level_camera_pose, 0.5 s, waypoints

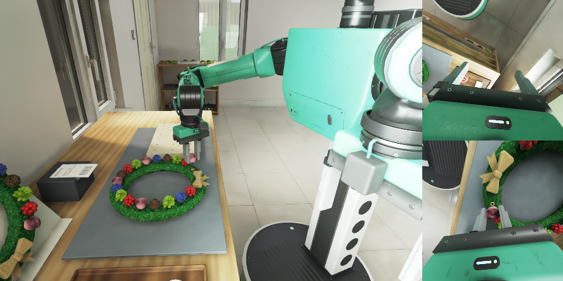R -61 399 704, 0 100 0, -80 0 -61, 28. L 193 232 225, 0 100 0, 35 0 -94, 110. Base. Camera 485, 0 43 90, 100 -1 0
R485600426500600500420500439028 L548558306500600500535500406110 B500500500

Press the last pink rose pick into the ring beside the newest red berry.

R484603426500600500421500439000
